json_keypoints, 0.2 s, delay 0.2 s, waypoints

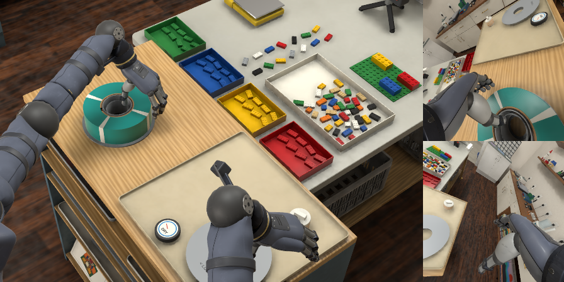R 596 5 1167, 0 0 -100, 100 0 0, 96, tips 15 -12 123, 21 106 124, 4 106 125, -13 107 122, -28 104 102. L 489 665 938, -11 5 -99, -77 63 11, 75, tips 15 -2 124, 21 -92 125, 4 -92 126, -12 -92 122, -27 -92 108. Camera 250 -602 2218, 22 63 -74, 95 -30 3
{"right": {"points": [596.4, 4.6, 1286.6, 538.3, 4.6, 1166.6, 654.3, 4.6, 1166.6], "thumb": [14.9, -11.9, 123.1], "index": [21.1, 105.6, 124.2], "middle": [3.9, 106.2, 125.3], "ring": [-12.6, 106.7, 121.6], "little": [-28.2, 104.4, 102.2]}, "left": {"points": [501.7, 658.9, 1056.9, 452.6, 695.2, 943.1, 525.6, 634.8, 932.3], "thumb": [15.1, -1.5, 124.3], "index": [20.9, -91.8, 125.4], "middle": [3.6, -92.0, 125.7], "ring": [-12.3, -92.3, 121.9], "little": [-27.2, -92.2, 108.1]}}

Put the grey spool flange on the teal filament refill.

{"right": {"points": [595.9, 4.4, 1287.0, 537.9, 4.4, 1167.0, 653.9, 4.4, 1167.0]}, "left": {"points": [500.6, 643.4, 1085.2, 457.7, 671.8, 965.9, 540.7, 616.5, 964.6], "thumb": [15.1, 1.1, 124.3], "index": [21.0, -93.7, 125.3], "middle": [3.6, -94.9, 125.7], "ring": [-12.3, -94.5, 121.9], "little": [-27.6, -95.6, 106.8]}}
